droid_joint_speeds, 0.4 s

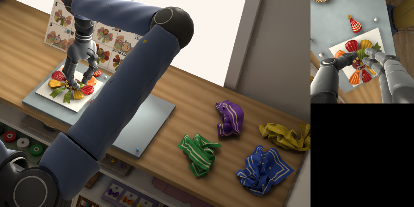R joints 117 13 -114 101 -70 35 22, 668 52 79, -22 -2 -97, -88 43 20, 17, tips 0 -25 177, 15 16 178, -15 12 178. Torso joints 553. Camera -436 -730 1416, 63 27 -73, 47 -88 8

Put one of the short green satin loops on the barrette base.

[-0.01, 0.00, 0.00, 0.00, 0.00, -0.01, -0.01, 0.99, 0.000, 0.000, 0.000, 0.000, 0.000, 0.000, 0.000, 0.000, 0.000, 0.000]
